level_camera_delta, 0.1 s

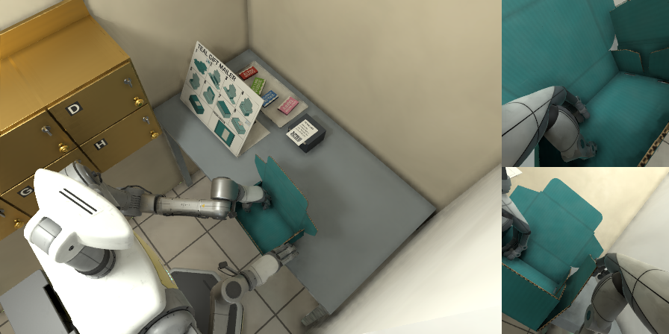R 68 1255 295, 43 86 29, 71 -52 47, 104, tips 8 -15 130, 25 118 131, 6 119 132, -11 119 128. L -3 1327 513, 4 100 -6, -95 2 -32, 45, tips 14 -20 134, 24 -80 136, 6 -81 136, -11 -81 131. Base. Camera 2146, -2 89 46, 100 2 0

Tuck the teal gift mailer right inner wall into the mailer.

R491499532500504500500t500499500i500500500m500500500r500500500 L497515499498501502510t499503501i500500500m501486504r500500500 B500500500
